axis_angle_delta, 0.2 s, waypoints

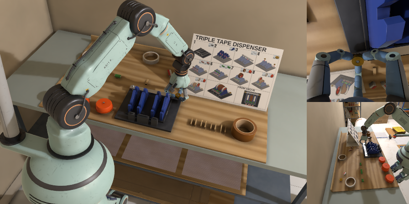R 459 -276 40, 0 0 -100, 63 78 0, 25, tips 0 -22 133, 19 10 133, -15 10 134. Base. Camera -613 -478 1035, 69 21 -69, 32 -95 3

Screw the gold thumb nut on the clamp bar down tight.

position: 0.0 0.0 -0.1; rotation: 0.00 0.00 -1.00 27.0; gripper: 0.8; thumb: 0.0 0.8 -0.4; index: -1.2 -0.5 -0.6; middle: 0.7 -0.6 -0.7
base: 0.0 0.0 0.0
